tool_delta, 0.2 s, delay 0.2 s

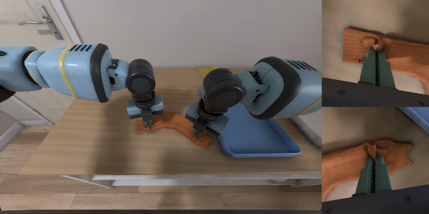R 136 363 192, 0 100 0, 76 0 -65, 3. L -51 362 235, 0 100 0, 98 0 22, 3. Base. Head 0 49. Camera 1143, 0 75 66, 100 0 0

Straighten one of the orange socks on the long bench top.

R499503500500500500514 L500498501500500500514 B500500500 E500500
